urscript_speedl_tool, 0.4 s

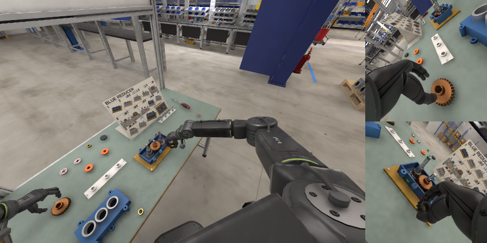R -62 623 408, 0 100 0, -94 1 34, 29, tips 13 18 105, 20 60 105, 5 60 105, -8 36 47, -18 35 43. L -574 630 120, 0 100 0, -32 0 -95, 42, tips 12 -12 104, 19 -66 105, 5 -66 105, -8 -34 55, -18 -33 50. Base. Head -20 45. Camera 1562, 0 71 70, 100 0 0

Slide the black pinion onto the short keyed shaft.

speedl(in_tool([0.036, 0.172, -0.107, -0.02, 0.01, 0.10]), a=5) # right
rq_move(210) # right
set_thumb([0.000, 0.000, 0.000]) # right
set_index([0.000, 0.000, 0.000]) # right
set_middle([0.000, -0.002, -0.003]) # right
set_ring([0.000, 0.000, 0.000]) # right
set_little([0.000, 0.000, 0.000]) # right
speedl(in_tool([0.000, 0.000, 0.000, 0.00, 0.00, 0.00]), a=5) # left
rq_move(122) # left
set_thumb([0.000, 0.000, 0.000]) # left
set_index([0.000, 0.000, 0.000]) # left
set_middle([0.000, 0.000, 0.000]) # left
set_ring([0.000, 0.000, 0.000]) # left
set_little([0.000, 0.000, 0.000]) # left
set_base([0.000, 0.000, 0.000])
set_head([0.00, 0.00])
